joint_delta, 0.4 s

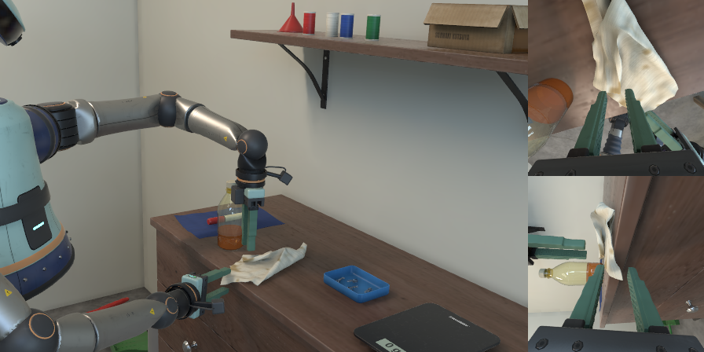R joints 44 4 -84 72 13 4 -57, 430 236 -6, 30 94 -15, -5 -14 -99, 34. L joints 95 58 -102 93 -87 82 66, 464 324 55, -1 -1 -100, 52 -85 1, 26. Torso joints 306. Camera 727 -935 581, -17 95 -28, 98 19 3

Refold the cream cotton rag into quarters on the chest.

R497500504503495498494466 L486496497495493485501489
